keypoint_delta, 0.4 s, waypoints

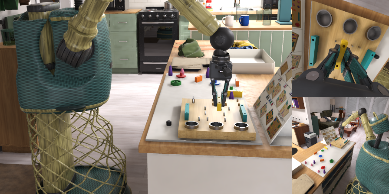R 267 443 1365, -1 100 0, -99 -1 16, 14. Base. Camera 562, -1 30 95, 100 2 0

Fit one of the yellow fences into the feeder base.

R526514507486501502513501497 B500500500
